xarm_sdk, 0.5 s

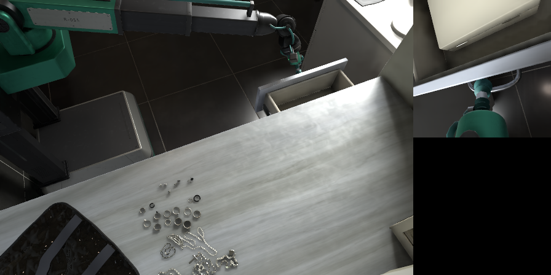R 903 -386 677, 21 -56 -80, -95 8 -30, 40. Camera 349 -963 1509, 15 48 -86, 93 -36 -4
arm.set_servo_cartesian([902.5, -386.0, 677.4, -159.4, -31.1, -105.7])
arm.set_gripper_position(850)

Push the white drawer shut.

arm.set_servo_cartesian([902.2, -503.7, 676.8, -158.1, -32.4, -106.4])
